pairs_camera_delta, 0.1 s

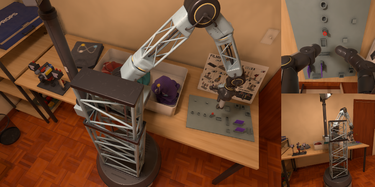R 517 61 1212, 1 56 83, 31 -79 53, 28, tips 0 -27 176, 30 125 157, 0 25 178, -30 124 157. Base. Camera 1181, 0 -61 -79

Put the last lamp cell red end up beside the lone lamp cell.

position x=+0 y=+34 z=+50 rotation rx=-0.3 ry=+0.3 rz=-0.8 grip=-1 thumb thumb_x=+0 thumb_y=+0 thumb_z=+0 index index_x=+0 index_y=+0 index_z=+0 middle middle_x=+0 middle_y=+0 middle_z=+0 ring ring_x=+0 ring_y=+0 ring_z=+0 | base forward=+0 left=+0 turn_left=+0.0
